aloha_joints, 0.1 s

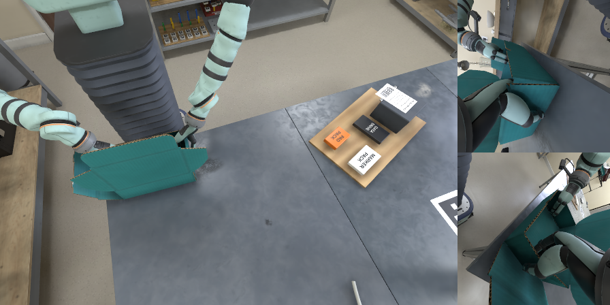R joints 34 29 -50 90 63 -70 -15, 444 -81 804, 22 -23 -95, 18 96 -19, 7, tips 13 29 104, 17 51 105, 3 45 105. L joints 70 45 -119 87 116 16 -83, 466 154 778, 50 3 -86, -4 100 1, 4, tips 13 -29 104, 17 -45 105, 4 -47 102. Torso joints 327. Base. Camera 868 176 1483, -46 14 -88, 31 95 -2
[1.222, 0.788, -2.082, 1.520, 2.026, 0.287, -1.453, 0.05, 0.013, -0.029, 0.104, 0.017, -0.045, 0.105, 0.004, -0.047, 0.102, 0.592, 0.504, -0.872, 1.577, 1.094, -1.216, -0.261, 0.08, 0.013, 0.029, 0.104, 0.017, 0.051, 0.105, 0.003, 0.045, 0.105, 0.327, 0.000, 0.000, 0.000]

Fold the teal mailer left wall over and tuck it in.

[1.200, 0.790, -2.069, 1.513, 1.999, 0.304, -1.461, 0.00, 0.016, -0.054, 0.092, 0.016, -0.025, 0.095, 0.004, -0.044, 0.101, 0.593, 0.503, -0.872, 1.575, 1.094, -1.217, -0.260, 0.00, 0.013, 0.033, 0.104, 0.017, 0.048, 0.105, 0.003, 0.041, 0.105, 0.326, 0.000, 0.000, 0.000]
